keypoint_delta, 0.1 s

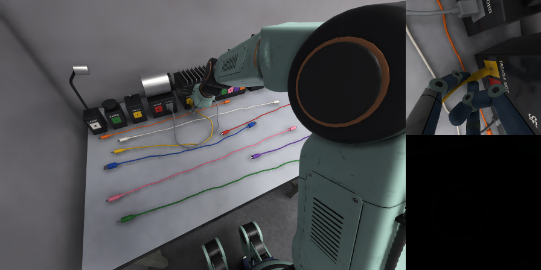R -35 424 546, -33 82 48, 43 -32 85, 8, tips 0 -13 148, -18 -10 95, -2 1 141. Base. Camera 466, 0 75 67, 100 0 0

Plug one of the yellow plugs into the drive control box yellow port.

R500500500497502494503498506t500501500i500500501m491507506
